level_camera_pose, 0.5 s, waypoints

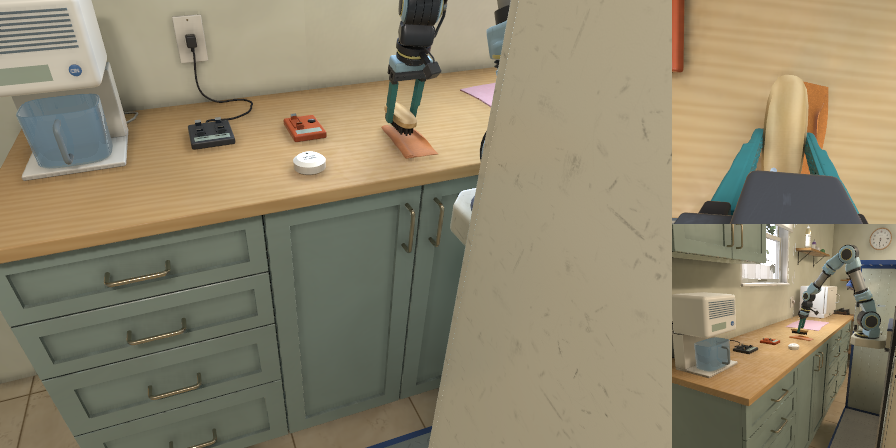R 143 409 1011, -6 98 20, 96 0 29, 45. Camera 1375, -1 57 82, 100 1 0
R536602503494598520596500529045

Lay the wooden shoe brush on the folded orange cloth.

R542611501495598520597500523039
